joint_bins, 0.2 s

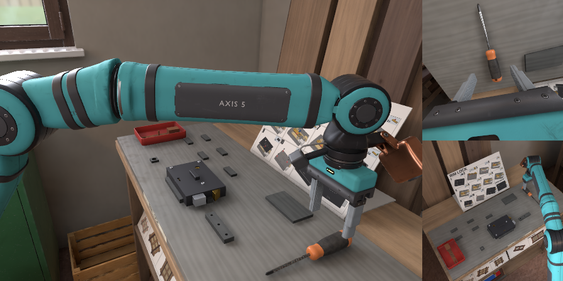R joints 25 29 64 0 87 -26, 860 -371 110, 0 0 -100, -1 100 0, 75. Camera 464 -708 478, 37 84 -41, 92 -40 0

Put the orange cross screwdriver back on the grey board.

130 123 123 128 138 126 173
